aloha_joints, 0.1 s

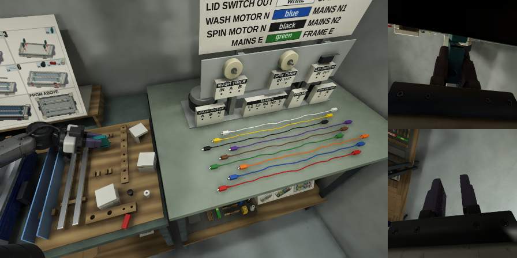R joints 122 78 -74 141 111 -104 66, 303 -321 383, 39 0 -92, -1 -100 0, 25. L joints 109 122 -127 95 -32 49 -92, 281 626 64, 76 -46 -46, 52 86 0, 15. Torso joints 304. Base. Head 44 48. Camera 217 54 624, 48 46 -74, 69 -72 0
[1.909, 2.134, -2.220, 1.660, -0.565, 0.853, -1.612, 0.16, 2.125, 1.355, -1.284, 2.454, 1.935, -1.819, 1.153, 0.27, 0.304, 0.000, 0.000, 0.000, 0.761, 0.840]

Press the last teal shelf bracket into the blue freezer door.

[1.824, 2.141, -2.085, 1.713, -0.574, 0.866, -1.532, 0.00, 2.125, 1.355, -1.284, 2.454, 1.935, -1.819, 1.154, 0.27, 0.304, 0.000, 0.000, 0.000, 0.759, 0.840]
